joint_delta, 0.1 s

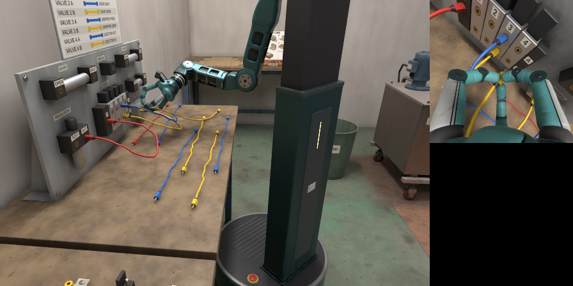R joints -30 6 96 67 -86 36, 383 379 938, 33 80 -50, 92 -40 -3, 11, tips 0 -14 137, 8 5 140, -16 9 138. Torso joints 735. Base. Camera -690 864 1290, 71 -56 -42, -62 -78 -2

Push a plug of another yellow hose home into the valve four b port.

R478523428517556479489t500506496i499499499m505497497 B500500500
